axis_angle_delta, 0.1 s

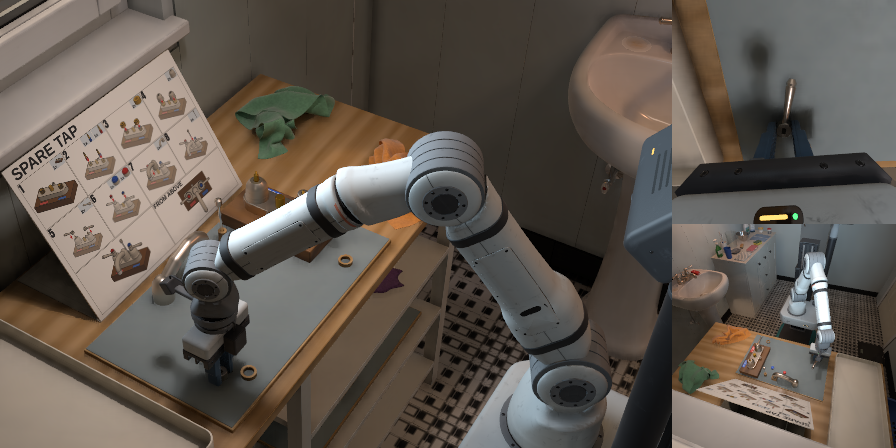R 531 249 25, 0 1 -100, 5 -100 -1, 20. Base. Camera -123 968 1215, 39 -63 -67, -84 -54 1

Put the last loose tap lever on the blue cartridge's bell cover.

position: 0.0 0.0 0.4; gripper: 1.0
